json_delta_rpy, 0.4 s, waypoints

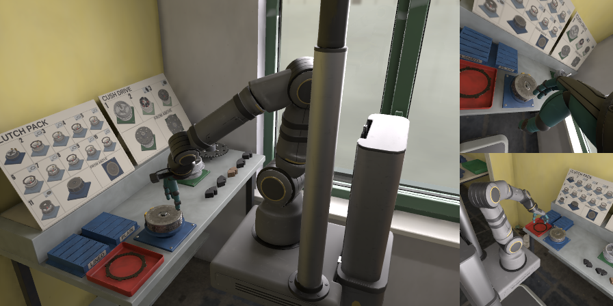R 342 73 197, -5 5 -100, 76 -64 -7, 56, tips 13 5 104, 20 73 106, 5 74 105. Base. Camera -181 780 744, 40 -81 -42, -90 -43 -2

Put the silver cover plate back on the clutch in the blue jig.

{"done": true}
